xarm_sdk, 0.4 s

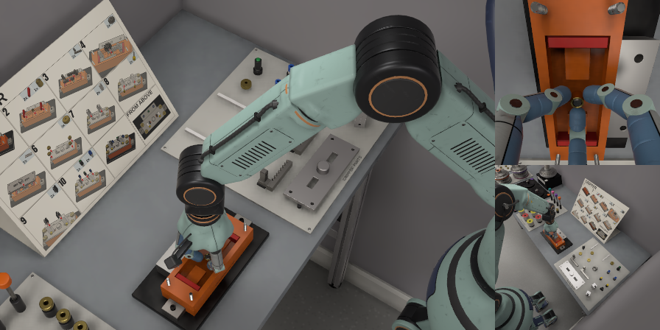R 433 254 49, 0 1 -100, 87 -50 0, 16, tips 0 -16 147, 14 7 146, -14 8 146. Base. Camera 47 704 1153, 32 -49 -81, -83 -56 0
arm.set_servo_cartesian([432.9, 254.1, 49.4, -179.8, -0.5, 60.2])
arm.set_gripper_position(98)
arm.move_thumb(0.0, -16.4, 146.8)
arm.move_index(14.2, 7.3, 146.5)
arm.move_middle(-14.0, 8.2, 146.4)
base.move(0.0, 0.0, 0.0)

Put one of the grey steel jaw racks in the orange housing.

arm.set_servo_cartesian([435.3, 236.8, 85.3, -179.8, -0.5, 63.6])
arm.set_gripper_position(167)
arm.move_thumb(0.0, -21.4, 146.8)
arm.move_index(19.6, 11.4, 146.7)
arm.move_middle(-18.0, 10.2, 146.4)
base.move(0.1, 0.0, 0.0)
